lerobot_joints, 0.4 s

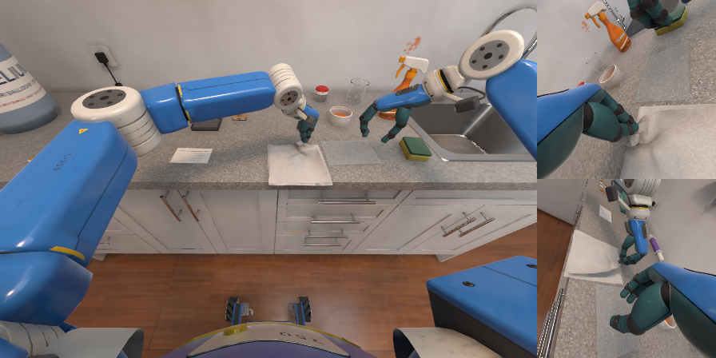R joints 43 73 -15 100 100 -83 -23, 548 -298 1033, 0 0 -100, 58 82 1, 35, tips 15 22 124, 21 71 125, 4 72 125. L joints 89 29 -73 81 74 -56 32, 623 -123 966, 2 -3 -100, -73 68 -3, 0, tips 13 -45 123, 21 -44 123, 4 -51 127. Torso joints 537. Base. Head 0 49. Camera 132 -2 1325, 66 0 -75, 0 -100 0
{"right_j1.pos": 42.7, "right_j2.pos": 72.5, "right_j3.pos": -14.7, "right_j4.pos": 99.9, "right_j5.pos": 99.9, "right_j6.pos": -82.9, "right_j7.pos": -22.6, "right_grip.pos": 36, "right_thumb_x.pos": 15.2, "right_thumb_y.pos": 22.0, "right_thumb_z.pos": 124.5, "right_index_x.pos": 21.0, "right_index_y.pos": 71.4, "right_index_z.pos": 125.2, "right_middle_x.pos": 4.2, "right_middle_y.pos": 71.8, "right_middle_z.pos": 124.9, "left_j1.pos": 89.4, "left_j2.pos": 29.4, "left_j3.pos": -72.9, "left_j4.pos": 81.3, "left_j5.pos": 73.6, "left_j6.pos": -56.0, "left_j7.pos": 32.1, "left_grip.pos": 0, "left_thumb_x.pos": 12.6, "left_thumb_y.pos": -45.4, "left_thumb_z.pos": 123.3, "left_index_x.pos": 21.5, "left_index_y.pos": -43.7, "left_index_z.pos": 123.4, "left_middle_x.pos": 4.4, "left_middle_y.pos": -50.9, "left_middle_z.pos": 127.3, "t1.pos": 537.3, "forward.pos": 0.0, "left.pos": 0.0, "turn_left.pos": 0.0, "pan.pos": 0.0, "tilt.pos": 48.7}

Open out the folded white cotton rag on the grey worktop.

{"right_j1.pos": 43.7, "right_j2.pos": 71.3, "right_j3.pos": -16.1, "right_j4.pos": 100.0, "right_j5.pos": 98.4, "right_j6.pos": -82.3, "right_j7.pos": -21.2, "right_grip.pos": 36, "right_thumb_x.pos": 15.2, "right_thumb_y.pos": 22.5, "right_thumb_z.pos": 123.9, "right_index_x.pos": 21.0, "right_index_y.pos": 71.6, "right_index_z.pos": 125.2, "right_middle_x.pos": 4.1, "right_middle_y.pos": 71.0, "right_middle_z.pos": 124.9, "left_j1.pos": 89.2, "left_j2.pos": 30.3, "left_j3.pos": -72.7, "left_j4.pos": 81.9, "left_j5.pos": 73.8, "left_j6.pos": -56.1, "left_j7.pos": 31.8, "left_grip.pos": 0, "left_thumb_x.pos": 18.8, "left_thumb_y.pos": -71.7, "left_thumb_z.pos": 109.9, "left_index_x.pos": 18.7, "left_index_y.pos": -29.2, "left_index_z.pos": 115.8, "left_middle_x.pos": 4.7, "left_middle_y.pos": -36.6, "left_middle_z.pos": 119.6, "t1.pos": 537.3, "forward.pos": 0.0, "left.pos": 0.0, "turn_left.pos": 0.0, "pan.pos": -0.1, "tilt.pos": 48.7}
